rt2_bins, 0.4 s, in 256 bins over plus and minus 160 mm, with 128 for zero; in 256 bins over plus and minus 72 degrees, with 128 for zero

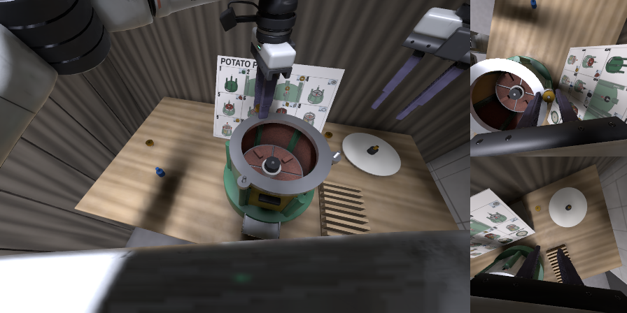R 427 -389 277, 0 0 -100, -73 -68 0, 44. L 493 -93 235, 0 0 -100, 99 14 0, 38. Base. Head -3 56. Camera 141 -4 522, 56 -3 -83, -5 -100 0

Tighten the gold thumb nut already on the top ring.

0 128 128 128 128 128 128 167 128 128 128 128 128 128 255 128 128 128 128 128
